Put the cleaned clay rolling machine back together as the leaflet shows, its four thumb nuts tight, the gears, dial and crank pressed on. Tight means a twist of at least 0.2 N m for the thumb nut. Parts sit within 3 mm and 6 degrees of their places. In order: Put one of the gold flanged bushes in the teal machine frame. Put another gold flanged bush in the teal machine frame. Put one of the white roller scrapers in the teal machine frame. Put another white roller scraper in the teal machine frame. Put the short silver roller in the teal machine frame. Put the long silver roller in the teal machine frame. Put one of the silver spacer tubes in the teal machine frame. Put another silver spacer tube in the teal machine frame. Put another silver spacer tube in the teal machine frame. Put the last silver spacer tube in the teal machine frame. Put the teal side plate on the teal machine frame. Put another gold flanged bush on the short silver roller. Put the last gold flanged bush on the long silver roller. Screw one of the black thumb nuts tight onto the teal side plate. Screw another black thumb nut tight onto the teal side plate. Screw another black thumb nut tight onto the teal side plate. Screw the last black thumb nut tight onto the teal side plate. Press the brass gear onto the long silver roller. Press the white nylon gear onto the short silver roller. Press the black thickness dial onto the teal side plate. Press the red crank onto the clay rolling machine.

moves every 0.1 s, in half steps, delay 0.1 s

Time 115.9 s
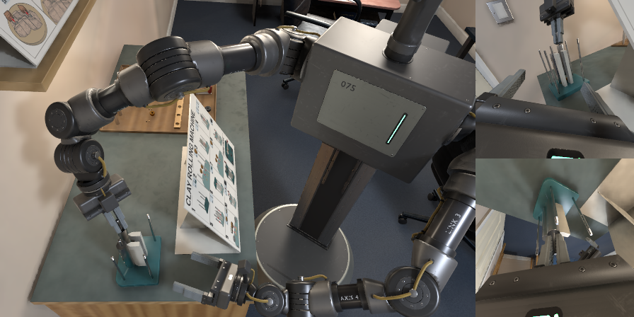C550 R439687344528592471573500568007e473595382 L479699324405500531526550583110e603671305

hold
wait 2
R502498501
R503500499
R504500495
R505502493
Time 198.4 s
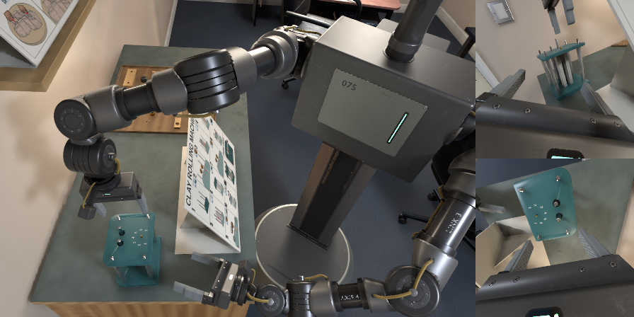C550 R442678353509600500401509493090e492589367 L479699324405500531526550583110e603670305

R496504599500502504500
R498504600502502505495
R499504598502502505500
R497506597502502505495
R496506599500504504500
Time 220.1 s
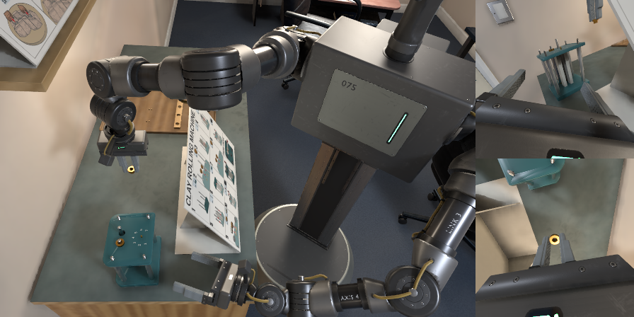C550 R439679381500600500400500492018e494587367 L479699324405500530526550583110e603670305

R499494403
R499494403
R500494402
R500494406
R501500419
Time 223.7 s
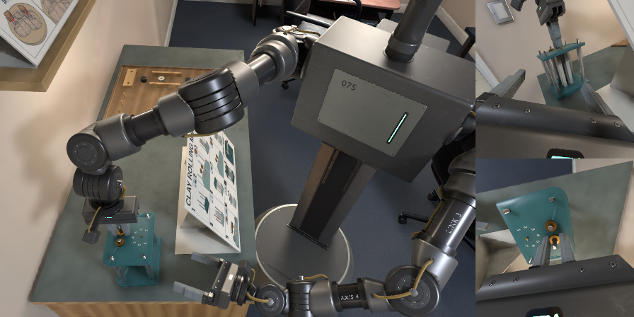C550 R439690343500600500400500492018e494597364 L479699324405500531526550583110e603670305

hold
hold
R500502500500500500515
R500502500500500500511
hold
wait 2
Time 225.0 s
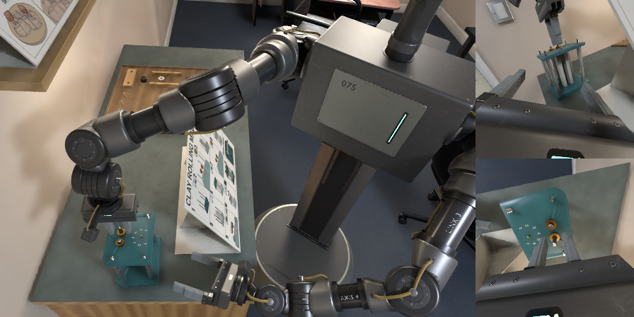C550 R439687343500600500400500492029e494595364 L479699324405500530526550583110e603670305

R501456557500514500503
R501476581500520500500
R502496595501522498500
R502506599501522498500
R501506603502524501500
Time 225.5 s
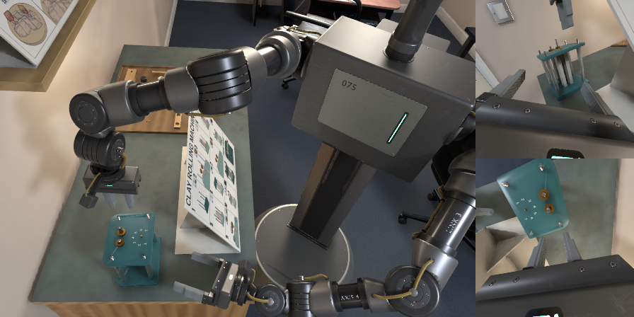C550 R439678358500600499400500504032e497587365 L479699324405500531526550583110e603670305

R500506600502524501500e486488511
R501504601500524500504
R501504601501524498500
R500504600501524498505
R499506602502524501500
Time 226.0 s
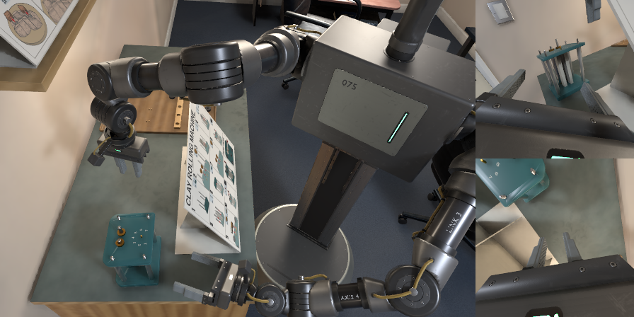C550 R439680384500600499403500525036e493585368 L479699324405500531526550583110e603670305

R501508601502524501500
R504512600500526500500
R504514600500528500500e451500542
R504518600501528498500
R506518601501528498500
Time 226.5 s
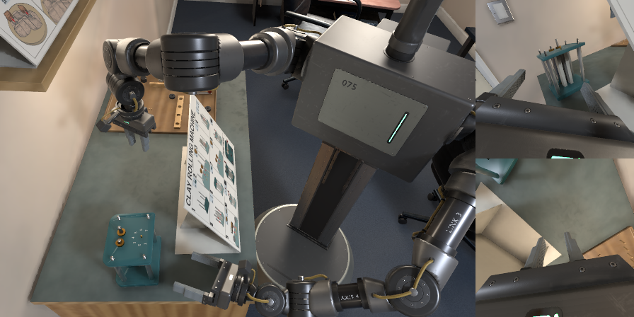C550 R439682410499600499412500547037e482585376 L479699324405500531526550583110e603670305

R507520599500530500500
R506520596502530501500
R506520596502530501500
R507522599500528500500
R507522599500528500500e446512577
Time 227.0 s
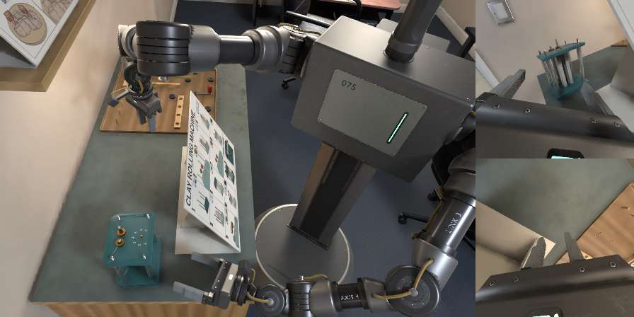C550 R441687436500600500427500568037e468588390 L479699324405500531526550583110e603670305

R507522599500530500500
R507520599500530500500
R507518599500530500500
R506518596502530501500
R507520597502530501500
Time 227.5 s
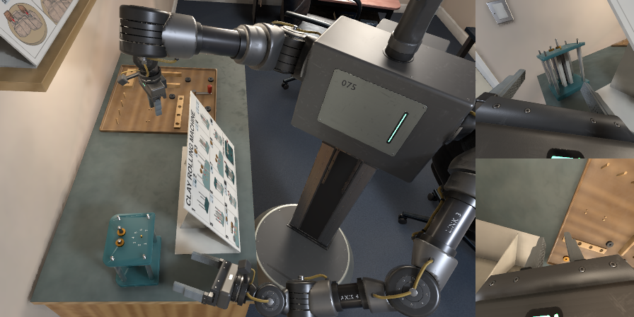C550 R442693461500600499447500585037e455592411 L479699324405500530526550583110e603670305

R507522597500528500500
R507522599500530500500
R505520598500528500500
R507520599500528500500
R507526597502528501500
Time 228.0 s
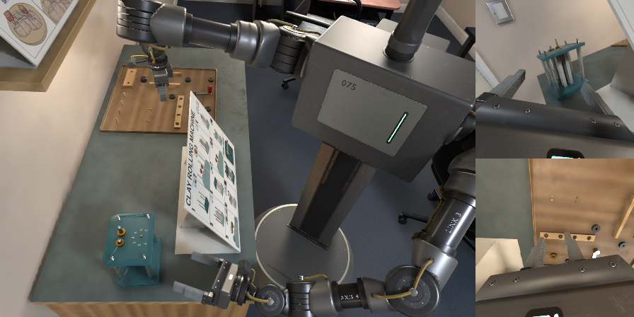C550 R443698487500600499471500596037e448597435 L479699324405500531526550583110e603670305

R507534593502526501500
R507546584500522500500
R507556578500518500500
R508568571502514501500
R506574560502512501500
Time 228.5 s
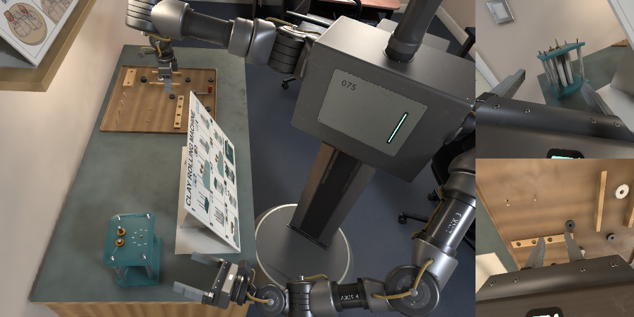C550 R445709510500600499493501600037e448606459 L479699324405500530526550583110e603670305

R504570535
R502560514
R500542500
R500526500
R501512498
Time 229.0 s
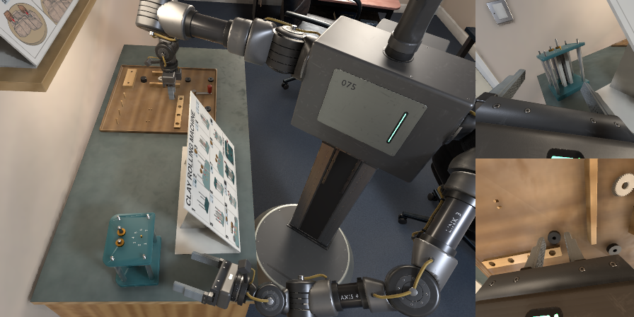C550 R446725518500600500498500600037e450614472 L479699324405500530526550583110e603670305

hold
hold
hold
R500500500500486500496
R500500500500472500493
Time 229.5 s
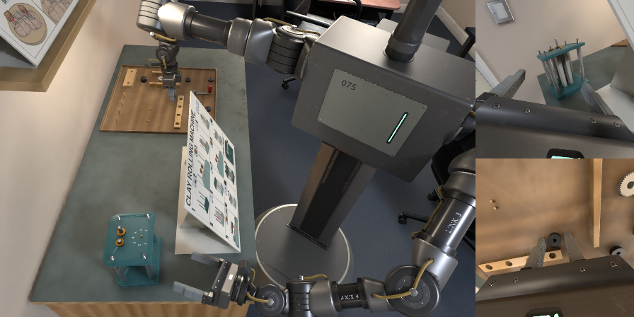C550 R446727518500600500497500600037e450615473 L479699324405500530526550583110e603670305

R500500500500466500500
R500498500500468500500
R500498500500480500500
hold
hold
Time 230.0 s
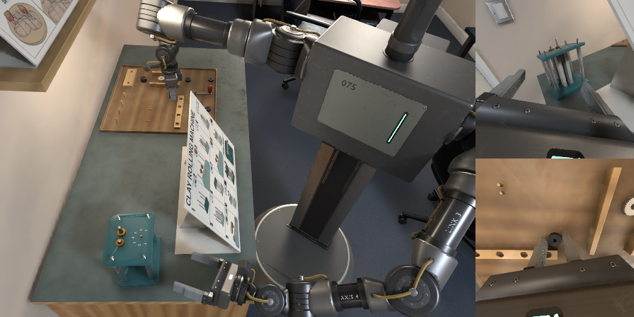C550 R446727518500600500473500596030e450616472 L479699324405500530526550583110e603670305

R500500500500500500469
hold
hold
hold
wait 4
R501494498
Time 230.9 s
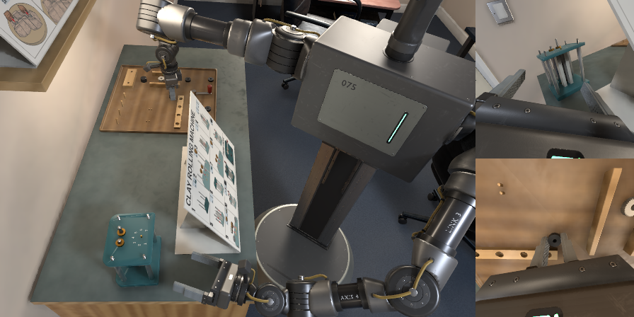C550 R446727518500600500473500596024e450616472 L479699324405500530526550583110e603670305

R501486498
R500474500499494502500
R500462500500488500500
R501448498500476500500
R501440494500466500500
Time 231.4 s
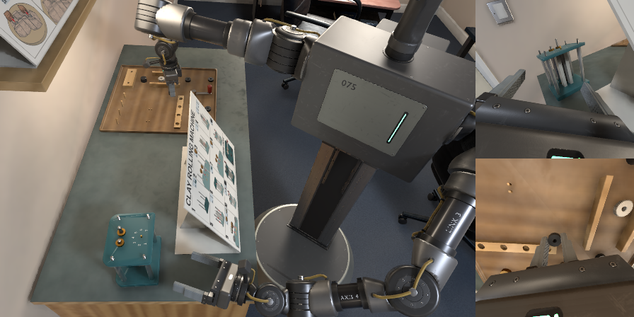C550 R446721518500600500468500595024e449614470 L479699324405500530526550583110e603670305

R502438481500462500500
R499442467500460500500
R497454453498460499500e491476446
R497466442498460499500
R497476437500460500500
